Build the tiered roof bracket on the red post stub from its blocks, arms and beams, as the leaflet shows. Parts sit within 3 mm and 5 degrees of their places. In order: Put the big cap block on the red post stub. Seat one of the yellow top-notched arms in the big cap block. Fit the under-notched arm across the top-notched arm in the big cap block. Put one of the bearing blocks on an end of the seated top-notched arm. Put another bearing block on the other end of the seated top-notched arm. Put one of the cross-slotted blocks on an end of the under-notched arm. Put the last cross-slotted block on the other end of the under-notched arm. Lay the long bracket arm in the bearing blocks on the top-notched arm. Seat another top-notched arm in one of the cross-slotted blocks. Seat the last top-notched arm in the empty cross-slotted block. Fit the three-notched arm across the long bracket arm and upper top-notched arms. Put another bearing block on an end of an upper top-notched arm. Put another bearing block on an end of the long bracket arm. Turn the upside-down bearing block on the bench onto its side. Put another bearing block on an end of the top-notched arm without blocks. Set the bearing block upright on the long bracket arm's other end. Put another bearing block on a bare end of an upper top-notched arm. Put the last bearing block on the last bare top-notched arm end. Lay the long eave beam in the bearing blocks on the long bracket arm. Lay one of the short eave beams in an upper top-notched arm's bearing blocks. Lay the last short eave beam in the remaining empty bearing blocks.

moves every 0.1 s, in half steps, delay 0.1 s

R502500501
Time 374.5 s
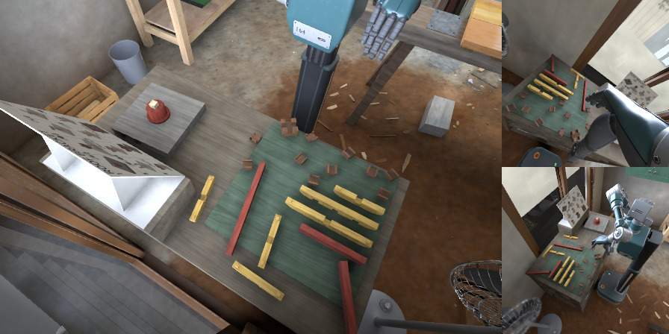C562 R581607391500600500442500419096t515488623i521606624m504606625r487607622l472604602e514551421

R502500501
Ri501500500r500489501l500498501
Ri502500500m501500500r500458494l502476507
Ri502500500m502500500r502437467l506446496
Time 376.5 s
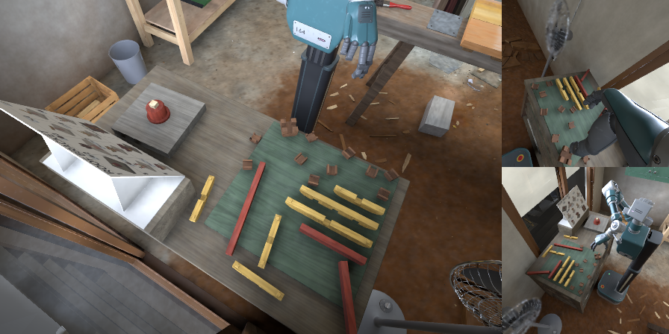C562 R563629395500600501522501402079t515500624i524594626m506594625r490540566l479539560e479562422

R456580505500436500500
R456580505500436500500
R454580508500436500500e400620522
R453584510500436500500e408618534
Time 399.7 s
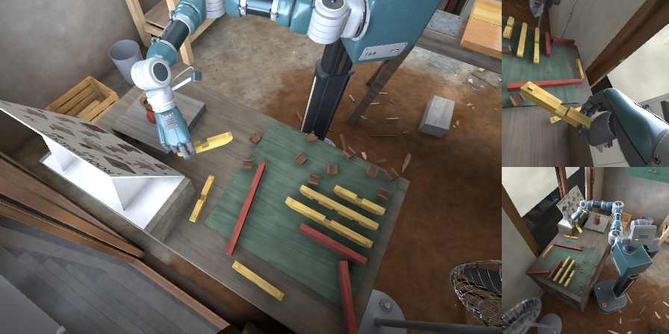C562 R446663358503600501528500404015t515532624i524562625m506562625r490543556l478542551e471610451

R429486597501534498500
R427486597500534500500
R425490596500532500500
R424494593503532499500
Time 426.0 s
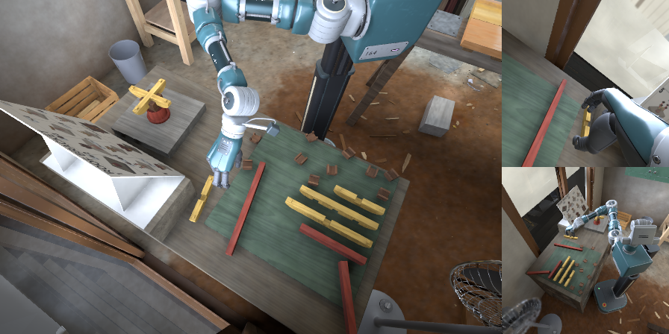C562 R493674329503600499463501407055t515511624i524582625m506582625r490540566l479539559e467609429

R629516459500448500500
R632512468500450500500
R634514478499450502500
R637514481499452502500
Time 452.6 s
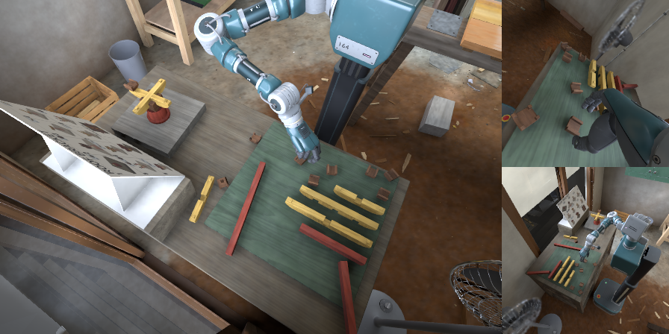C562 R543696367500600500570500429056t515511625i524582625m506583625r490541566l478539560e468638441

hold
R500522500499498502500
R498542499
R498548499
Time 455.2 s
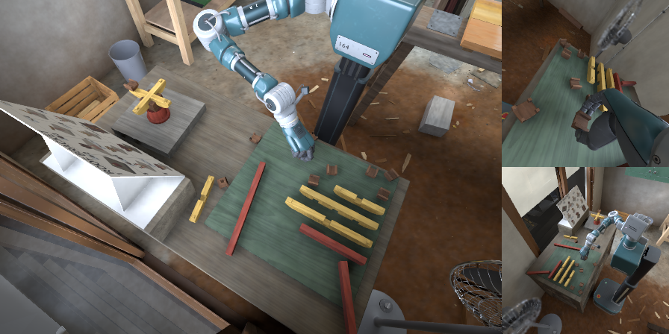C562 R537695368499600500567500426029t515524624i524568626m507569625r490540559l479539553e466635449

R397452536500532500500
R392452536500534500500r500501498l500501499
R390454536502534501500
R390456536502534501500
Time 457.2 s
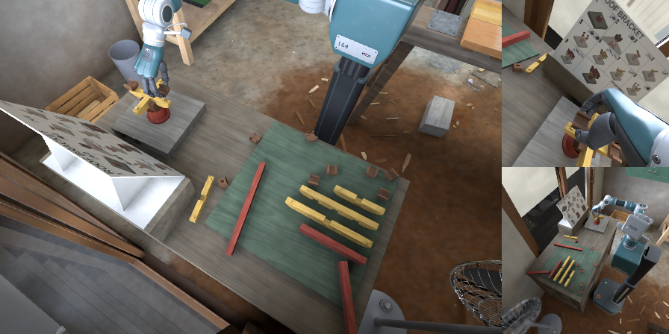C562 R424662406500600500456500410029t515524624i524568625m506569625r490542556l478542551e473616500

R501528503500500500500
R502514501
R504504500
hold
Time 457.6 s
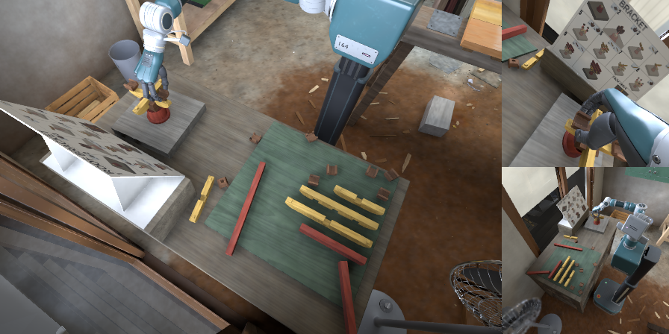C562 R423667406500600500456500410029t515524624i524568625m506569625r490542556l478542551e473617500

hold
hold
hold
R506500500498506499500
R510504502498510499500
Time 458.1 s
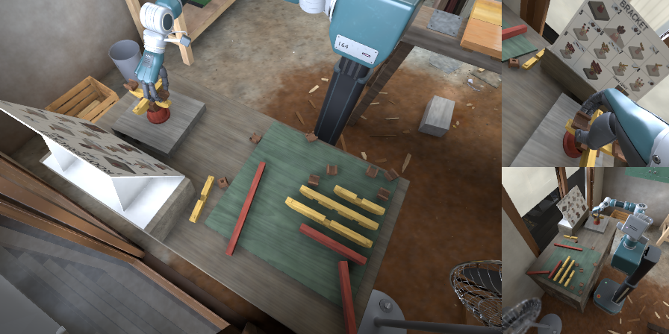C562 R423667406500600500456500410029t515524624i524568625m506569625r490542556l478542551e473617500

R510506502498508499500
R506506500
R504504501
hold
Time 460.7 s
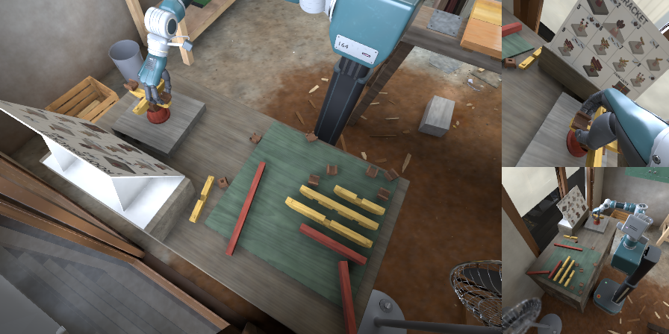C562 R424670406501600499452499412030t515524624i524568625m506569625r490542556l478542551e474617501

Rt500499500i500501500m500501500
Rt500499500i500502500m500502500
Rt500499500i500503500m500503500
R503492499t500498500i500503500m500503500
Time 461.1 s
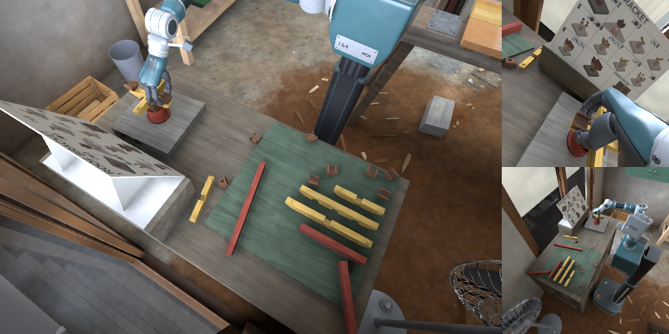C562 R424671406501600499452500412033t515521624i524569626m506570625r490542556l478542551e474617501

R502468501t500492500i500509500m500508500r500500503l500499503
R506446502501498503500t500490500i500511500m500510500r500499503
R517450500501492503500r500498507l501498506
R533470493500484500500r500500504l501499503
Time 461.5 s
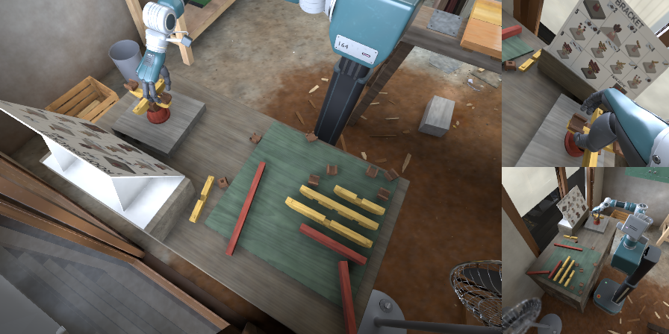C562 R425664406500600499453499412051t515513625i524580626m506580625r490542559l478541553e474616501

R560494488500468500500t500499500r500500503l500500503
R585510485500452500500m500501500r500500502l500500502
R603522483500444500500r500500502
R608526481500440500500r500500502
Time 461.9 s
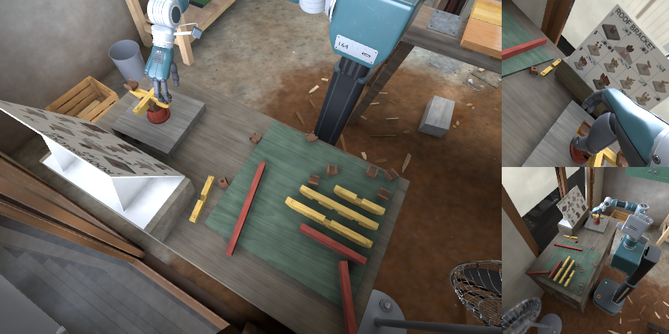C562 R438663403500600499478499402056t515511624i524582626m506582625r490541563l478540558e475616503

R610530482500438500500r500500502l501500501
R610536480501438498500
R610544480501440498500r500499501
R610550480500440500500l500499501
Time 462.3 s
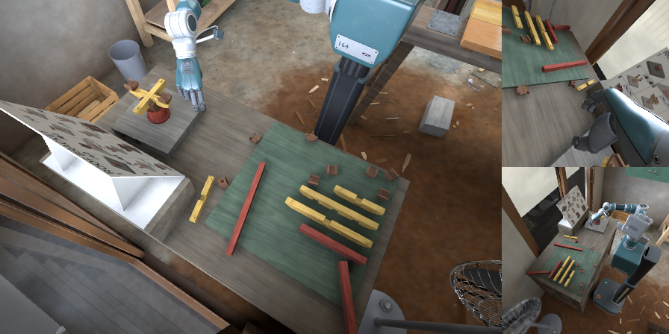C562 R461670399500600500523500403056t515511624i524582626m506582625r490541565l479540559e473618500

R611554478500438500500
R609558477500438500500e477524447
R608562479500440500500
R605564482500442500500
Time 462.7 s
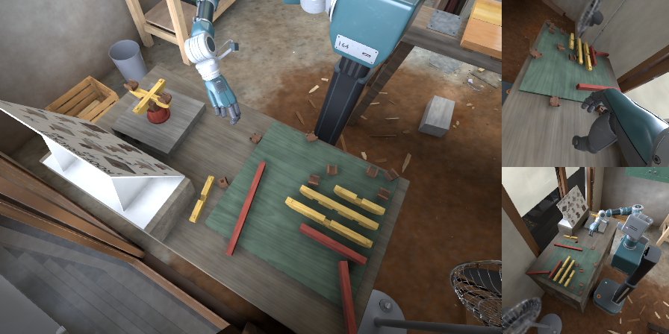C562 R484683394500600500564500423056t515511624i524582626m506582625r490540566l478539560e469623489

R592562488501450498500
R570552490500462500500
R538548495500480500500
R515542499500494500500
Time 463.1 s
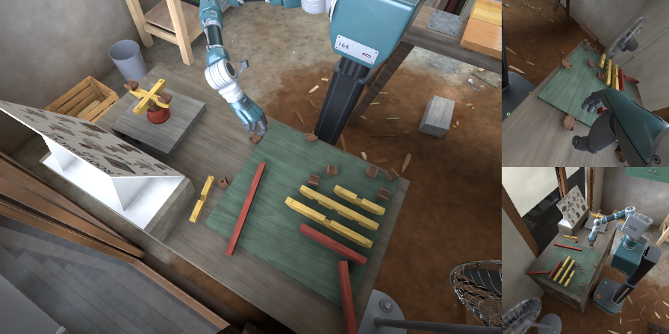C562 R501695391500600500586500449056t515511624i524582626m506582625r490540566l478539560e467630479

R503526503
hold
R502500501
hold
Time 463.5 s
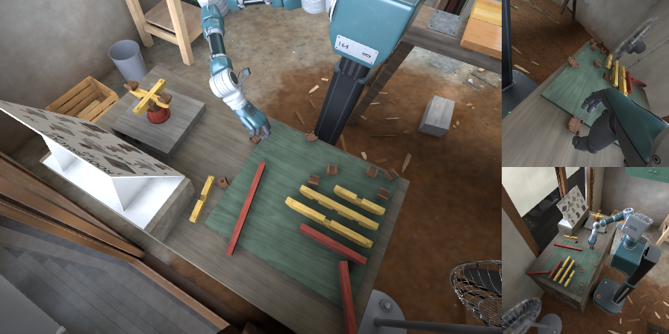C562 R502700392500600500586500449056t515511624i524582626m506582625r490540566l478539560e467632479

hold
R501522498
R499544497
R499550497
R501542498
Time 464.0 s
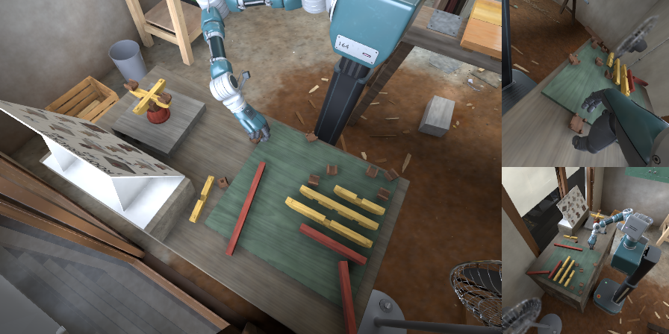C562 R501706391500600500586500449056t515511624i524582626m506582625r490540566l478539560e467635477

R503526499
hold
R501514503i499502500m500501501
hold
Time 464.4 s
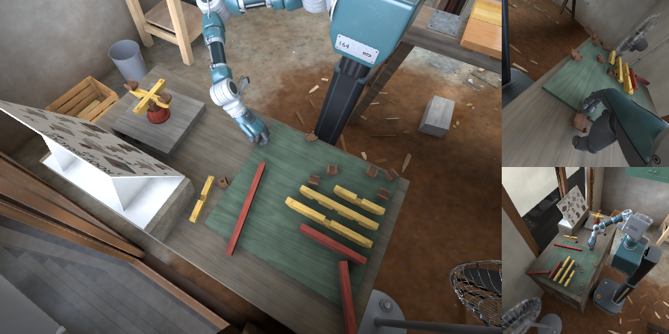C562 R501709391501600499586498449055t515511624i525581625m506582625r490540566l478539560e467636476

R501508503i499503500
R502486501
R502460501i499503501e495476507
R503448499501510503500
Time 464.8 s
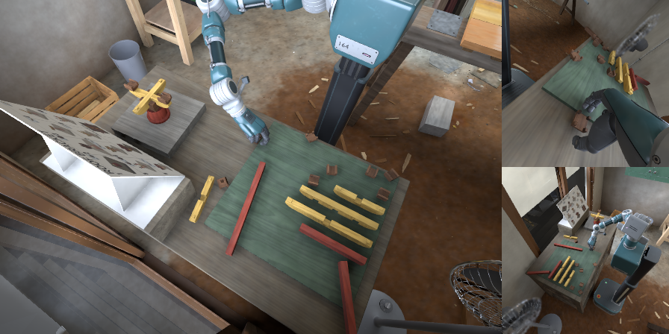C562 R501706391500600500586500449057t515511624i524583625m506583626r490540566l478539560e467634477

R504454500499524502500i500499500
R504468501500540500500
R504476501500552500500
R504480501500558500500
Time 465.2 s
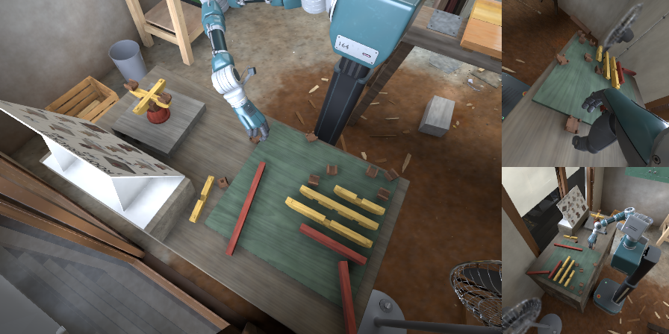C562 R501698391500600500565500424056t515511624i523582625m506583626r490540566l478539560e468629483

R504484501500560500500
R502486501500562500500
R502488501500562500500
R504490501500562500500
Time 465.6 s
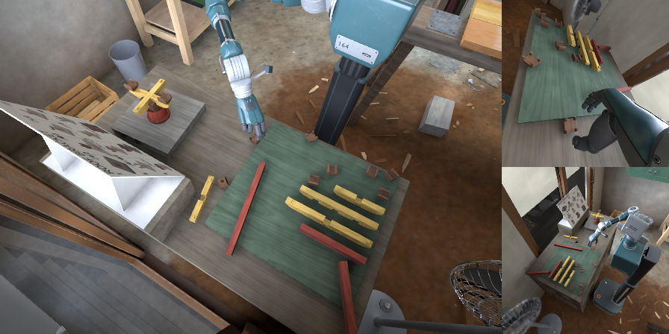C562 R501695391500600500531500405056t515511624i523582625m506583626r490540566l478539560e469627489

R504492500500560500500
R503492499500562500500
R503494499500562500500
R502496501500562500500
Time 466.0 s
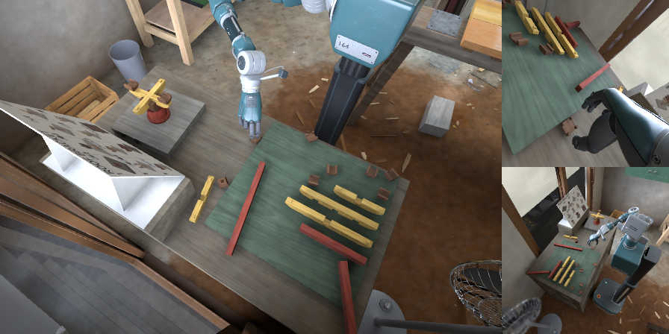C562 R501694391501600500480500402056t515511624i523582625m506583626r490540566l478539560e470630489

R502500501499558502500
R503506499499548502500e495522468
R503512499502536501500
R503526499502520501500
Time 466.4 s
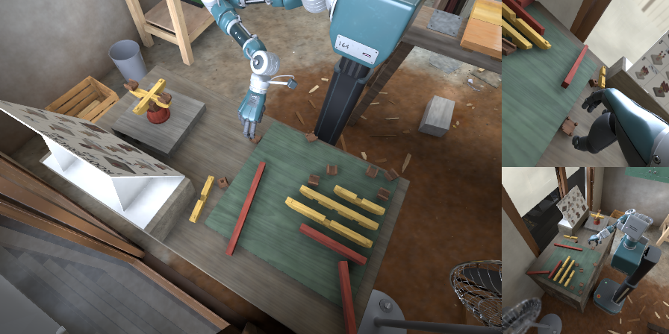C562 R501695391500600500450500413056t515511624i523582625m506583626r490540566l478539560e469635483

R504538501
R504528501
R504510501500500500500
hold
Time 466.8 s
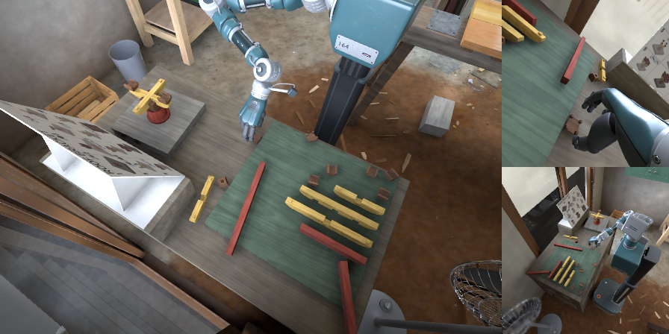C562 R501700391500600500449500414056t515511624i523582625m506583626r490540566l478539560e469638481

hold
hold
R501520503
R500542506
R500552504
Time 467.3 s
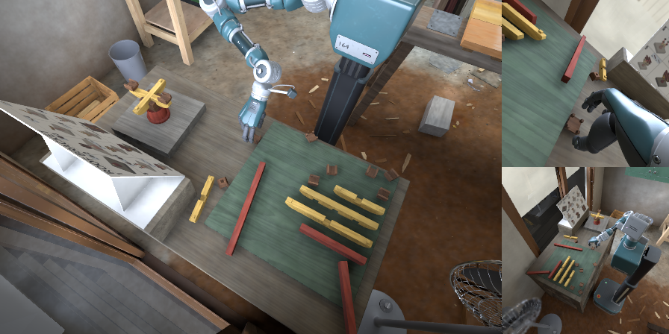C562 R501705392500600500449500414056t515511624i523582625m506583626r490540566l478539560e470639482

R501546503
R502528501
hold
hold
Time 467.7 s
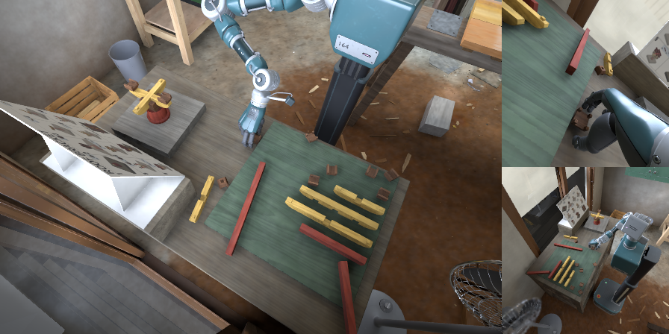C562 R501711392500600500449500414056t515511624i523582625m506583626r490540566l478539560e471642482

hold
Rt500505500i500494500m500494500
Rt500511500i500489500m500488500
Rt500512500i500488500m500488500
Rt500511500i500488500m500488500
Rt500509500i500495500m500494500
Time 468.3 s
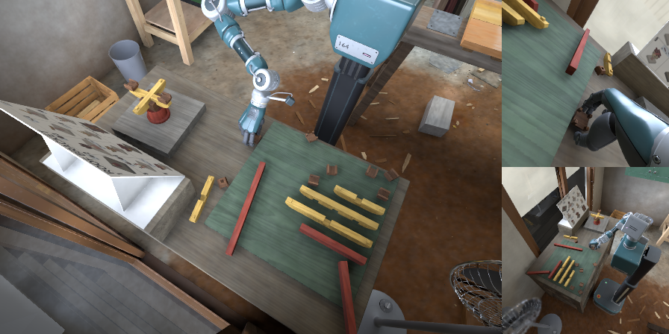C562 R501711392500600500449500414034t515522625i524571625m506571626r490540566l478539560e471642482

Rt500499500i500499500m500499500
Rt501504498i500499499m500498498l501500499
Rt501509497i499496498m500495497r500500497l501500497
Rt501513497i499495499m500494498
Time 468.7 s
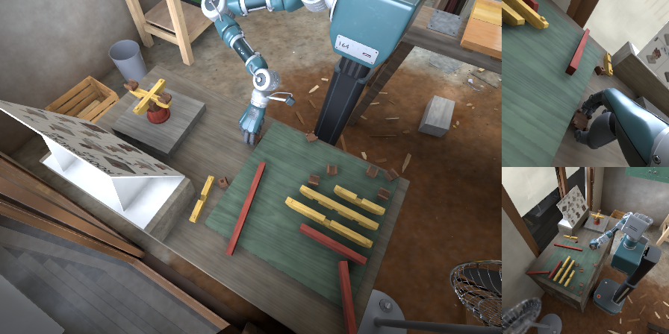C562 R501711392500600500449500414031t515523624i524569625m506568625r490540566l479539559e471642482

Rr500500497l501500497
R504484500i500494499r500500497l501501497
R504458501
R496440500r500500497l500500498
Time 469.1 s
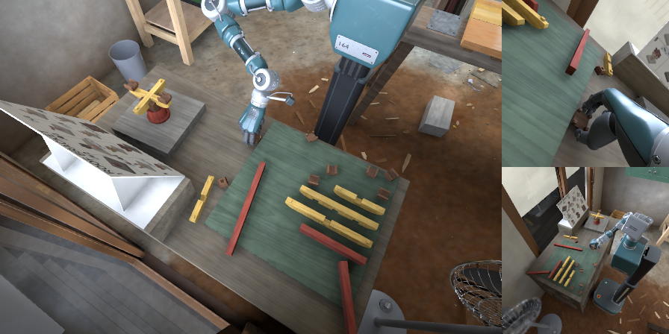C562 R501709392500600500449500414030t515524624i524569625m506568625r490540561l479539555e470640482

R481442499r500501497l500500498
R455442500
R427434507500498500500
R407428510r500501498l500501499
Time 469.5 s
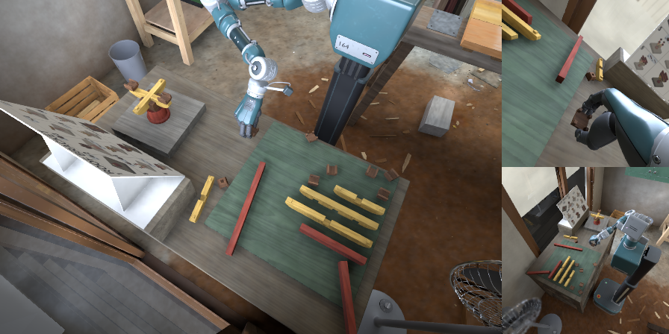C562 R494696392500600500450500414029t515524624i524568625m506568625r490541558l479540553e470631488

R397426508500498500500
R393428507500498500500
R395428507500496500500r500501499l500501499
R394430509
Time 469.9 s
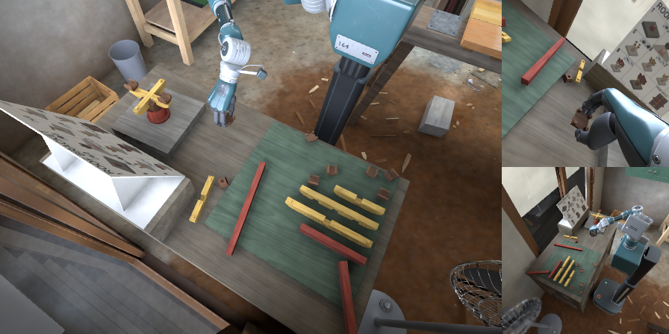C562 R471681394500600501451501413029t515524624i524568625m506568625r490541557l478541552e472621498

R390434508499498502500
R388436507499498502500
R390438508
R388440507500498500500
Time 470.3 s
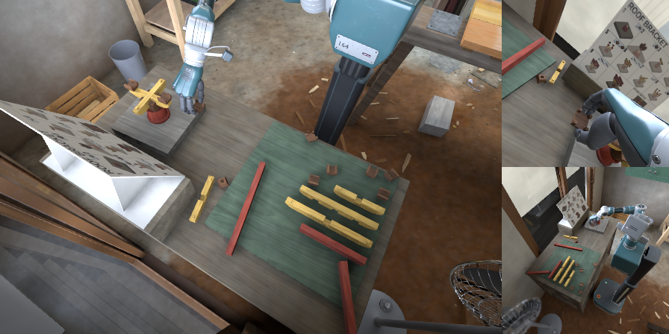C562 R447667395500600500453500412029t515524624i524568625m506568625r490542556l478541551e472618498

R386446508
R386450508499496502500e482498463
R385454510
R388466509
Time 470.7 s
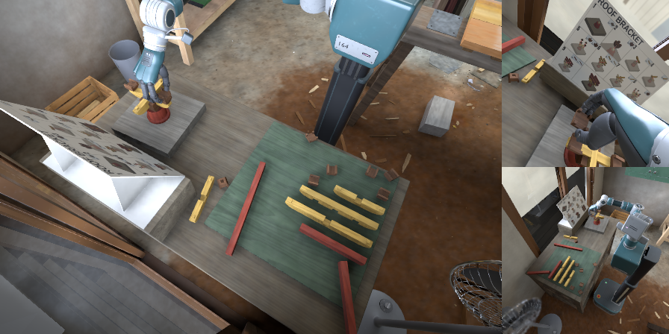C562 R418654397500600500455500411029t515524624i524568625m506568625r490542556l478541551e469618490

R397488506501498503500
R421516505
R456550503
R487566501
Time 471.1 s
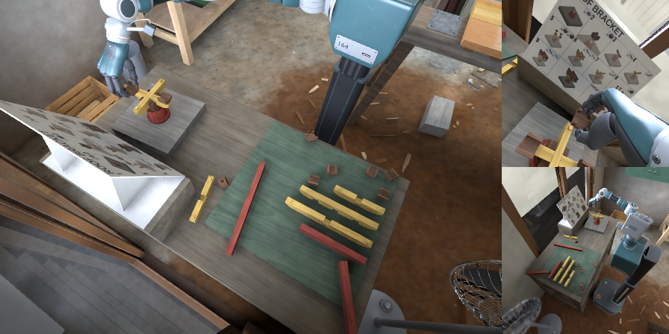C562 R401655398500600500456500410029t515524624i524568625m506568625r490542556l478541551e466621480

R501562503
R504544500500500500500
R503526499
R503512499
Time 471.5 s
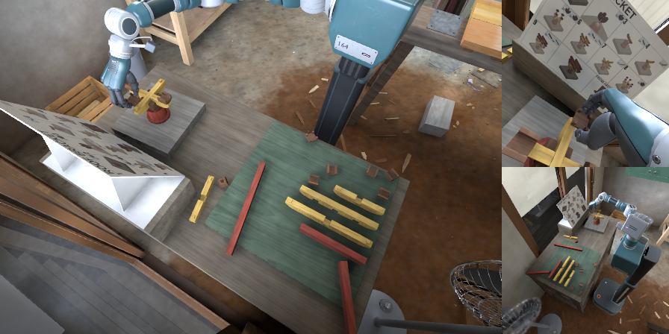C562 R400667398500600500456500410029t515524624i524568625m506568625r490542556l478541551e466624479

hold
hold
hold
hold
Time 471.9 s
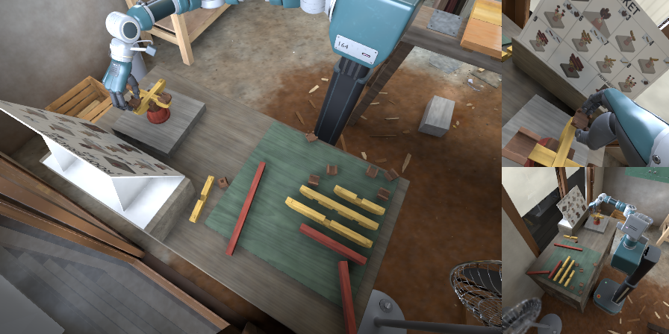C562 R400668398500600500456500410029t515524624i524568625m506568625r490542556l478541551e466624480

hold
R502506501499500497500
R499512502500498494500
R499512502
R502506501
